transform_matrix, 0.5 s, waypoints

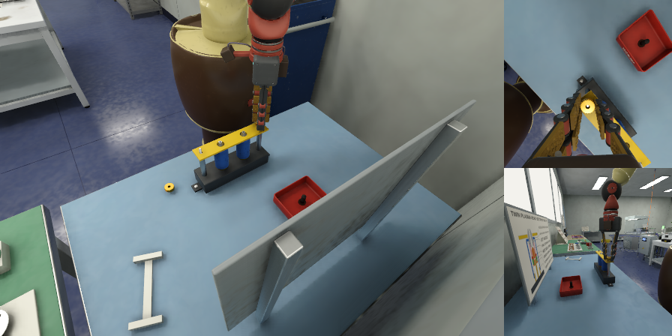R 434 -200 970, 0 0 -100, 72 -69 0, 23. Camera 785 -570 1377, -46 45 -76, 67 74 4
matrix: 0.693 0.721 0.002 0.434 0.721 -0.693 0.001 -0.200 0.003 0.001 -1.000 0.970; gripper: 0.023

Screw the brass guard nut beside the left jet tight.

matrix: 0.942 -0.336 0.001 0.434 -0.336 -0.942 -0.001 -0.200 0.001 0.000 -1.000 0.970; gripper: 0.014
